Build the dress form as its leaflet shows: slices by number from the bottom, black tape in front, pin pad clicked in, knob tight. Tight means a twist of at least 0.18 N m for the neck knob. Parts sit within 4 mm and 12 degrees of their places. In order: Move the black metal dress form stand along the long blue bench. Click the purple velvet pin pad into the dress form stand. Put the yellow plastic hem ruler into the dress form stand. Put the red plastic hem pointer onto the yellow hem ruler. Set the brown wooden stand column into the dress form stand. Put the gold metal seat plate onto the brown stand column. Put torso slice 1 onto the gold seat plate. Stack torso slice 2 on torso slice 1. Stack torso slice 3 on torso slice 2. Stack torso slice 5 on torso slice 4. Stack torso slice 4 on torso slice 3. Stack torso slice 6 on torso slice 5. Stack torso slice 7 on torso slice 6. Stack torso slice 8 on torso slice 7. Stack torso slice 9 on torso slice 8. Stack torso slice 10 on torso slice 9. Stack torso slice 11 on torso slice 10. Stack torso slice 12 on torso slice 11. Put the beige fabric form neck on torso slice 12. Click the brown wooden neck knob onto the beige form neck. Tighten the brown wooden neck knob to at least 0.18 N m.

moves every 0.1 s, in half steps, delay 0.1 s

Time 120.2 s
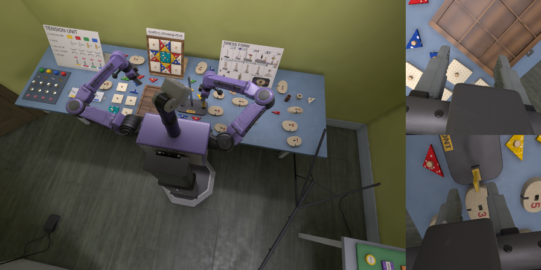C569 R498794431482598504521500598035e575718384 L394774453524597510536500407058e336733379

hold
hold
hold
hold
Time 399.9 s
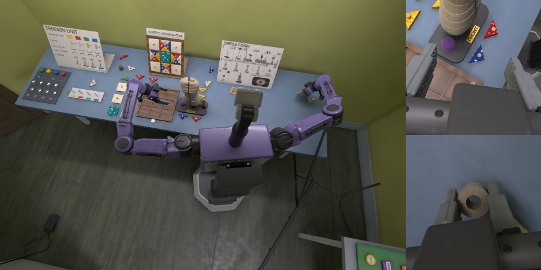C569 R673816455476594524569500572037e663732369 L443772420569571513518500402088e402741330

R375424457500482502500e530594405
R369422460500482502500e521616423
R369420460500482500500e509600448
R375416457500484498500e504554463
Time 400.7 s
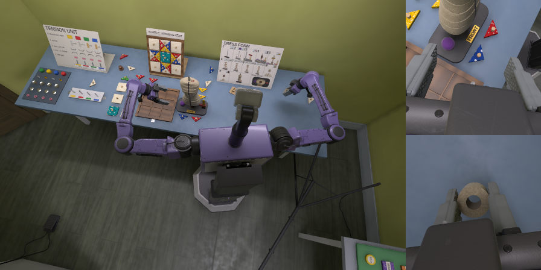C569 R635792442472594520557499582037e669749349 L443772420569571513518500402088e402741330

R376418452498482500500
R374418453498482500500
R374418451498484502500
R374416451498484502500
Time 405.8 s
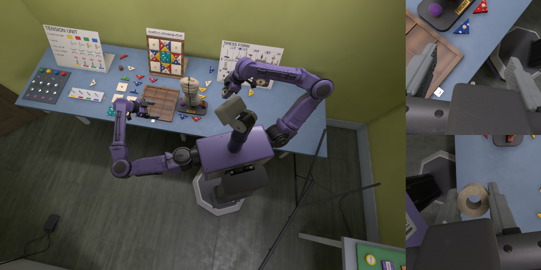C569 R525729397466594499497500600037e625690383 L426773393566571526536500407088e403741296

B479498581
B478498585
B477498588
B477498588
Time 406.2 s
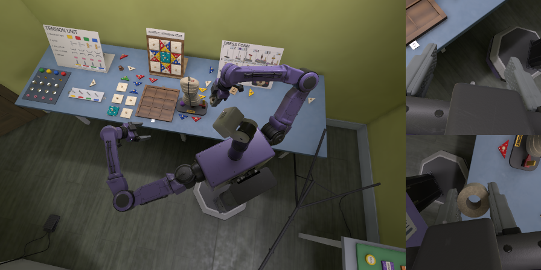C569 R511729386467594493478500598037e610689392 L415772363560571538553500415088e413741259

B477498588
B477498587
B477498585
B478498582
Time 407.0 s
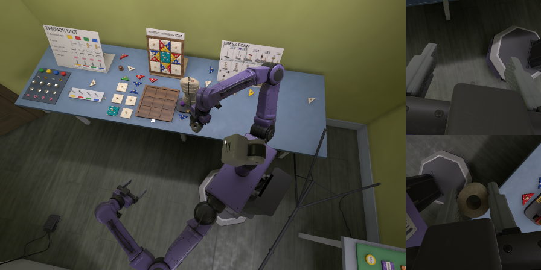C569 R488729347474594478434500575037e574689400 L414772281534571562587500451088e458741192

L500500504 B487499549
R502500502 B490499540
B492499531
R500500504 B495499520
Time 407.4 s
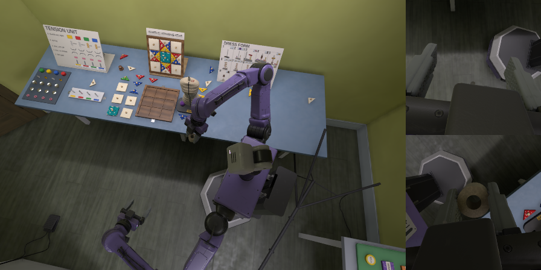C569 R485729335477594475425500566037e563689399 L421772261526571566593500463088e478741177

L500500504 B497499511
R500500504 L500500504 B502500503
B509500500
B519500500
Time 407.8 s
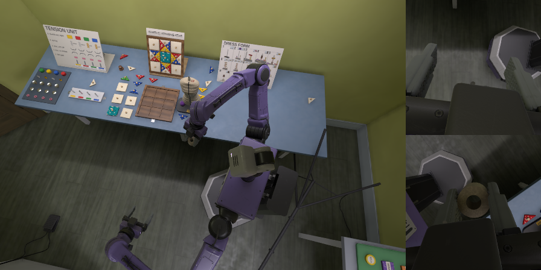C569 R485729331478594474422500562037e560690399 L424772253522571567595500468088e483741174

B528500501
B537500503
B545500503
B553500503
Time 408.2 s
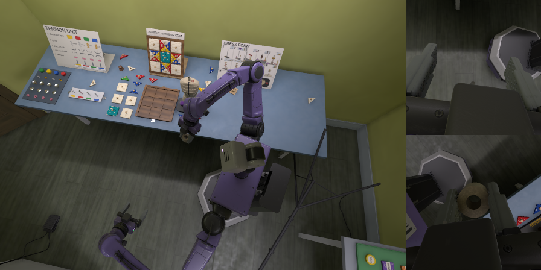C569 R476729336478594474422500563037e551690403 L415772258523571567595501467088e473741178

L498500502 B559500502
B565500502
B569500501
B573500501
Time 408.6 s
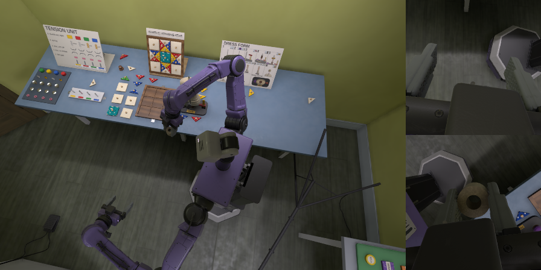C569 R455729345478594474422500563037e530690413 L394772267522571567595500468088e453741187

B575500501
B577500501
B577500501
B576500501
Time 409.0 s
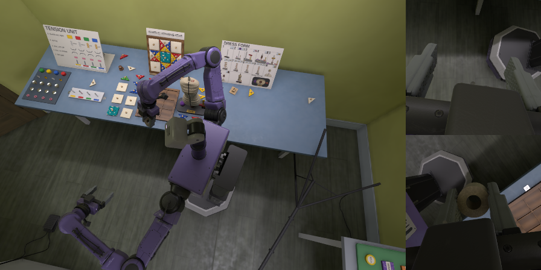C569 R427729357479594473422500562037e502690425 L366772279522571567595500468088e426741199

B573500501
B569500501
B564500500
B559500500
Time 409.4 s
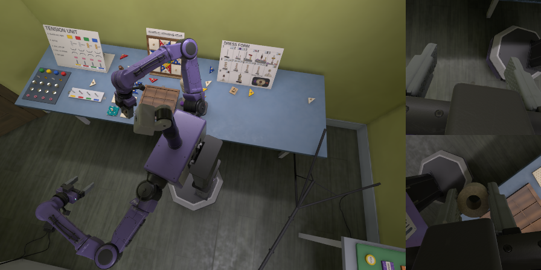C569 R403729367479594473422500562037e475690437 L342772290522571567595500468088e399741211

B553500500
B545500501
B537500500
R506498498 B528500500
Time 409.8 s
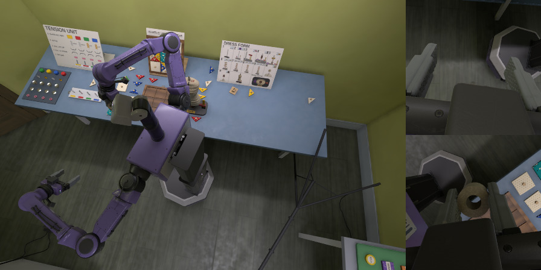C569 R380729378479594473422500562037e455690446 L319773300522571567595500468088e379741220

B519500500
B510500500
B503500497
B500500491
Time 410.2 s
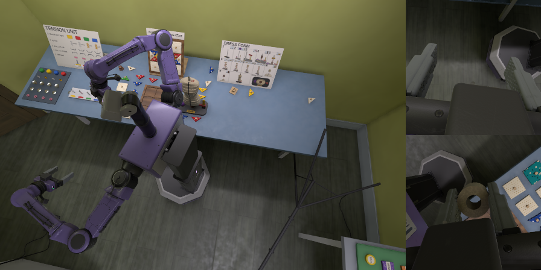C569 R372729381479594473421500562037e447690449 L311773303522571567595500468088e371741223

B500500483
B502500475
B503500469
L498502504 B503500463
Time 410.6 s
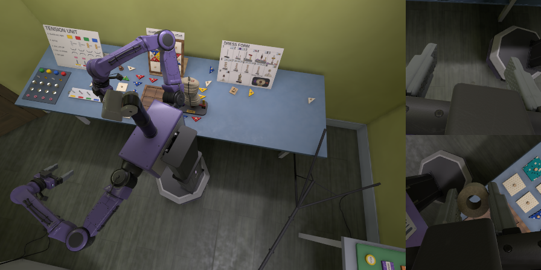C569 R374729382478594474423500564037e451690449 L311772306524571567594501466088e367741226

R500500502 B504500457
B504500450
L502498502 B505500444
B505500439
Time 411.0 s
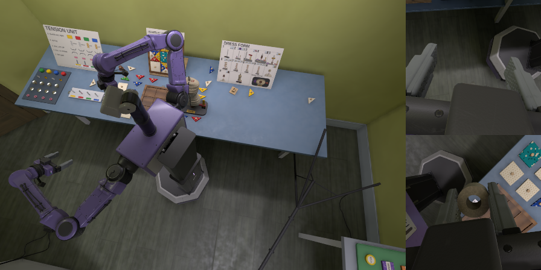C569 R378729392475594477432500573037e463690449 L307772325532571563589500454088e353741237

R500500502500502500500 B506500433
B506500428
R502500502 L500500502 B506500423
B507500420
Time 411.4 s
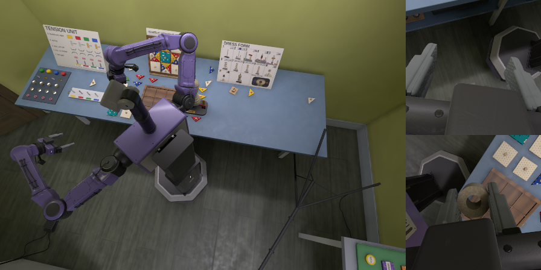C569 R388729405471594482447500585037e481690445 L305772352543571556579500439088e335741257

B507499417
L501500502 B508499414
B508499411
B508499410
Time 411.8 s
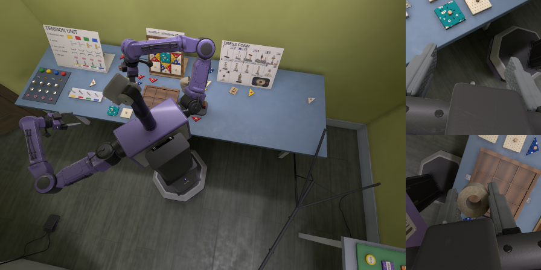C569 R403729419468594489468500595037e503690436 L310772386555571545563500422088e317741287

B507499409
B508499408
B508499408
B508499409
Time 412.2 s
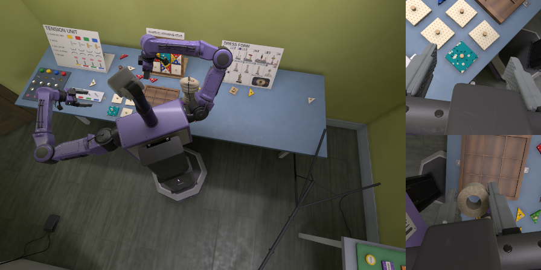C569 R420729428466594497489500599037e523690421 L322772416563571531544500410088e306741323

B507499410
B507499412
B507499414
B507499417
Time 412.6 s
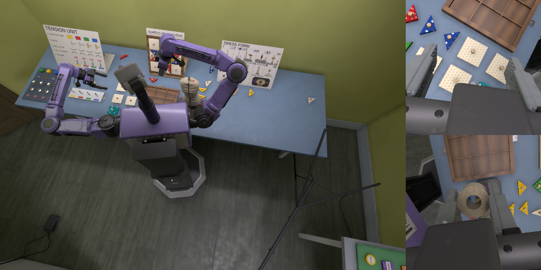C569 R444729434467594506518500598037e539690400 L346772451569571512517500401088e304741360

B507499421
B507499425
B506499430
B505499434
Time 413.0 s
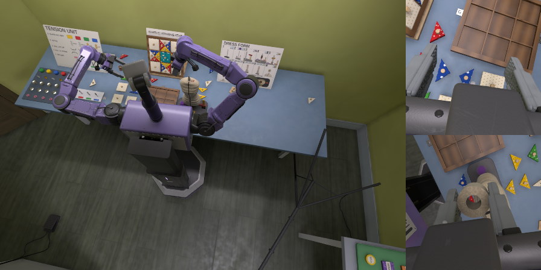C569 R463729434469594514539500592037e549690380 L372772472570571497495500400088e311741393

B505499440
B505499445
B504499452
L498500500 B503499459
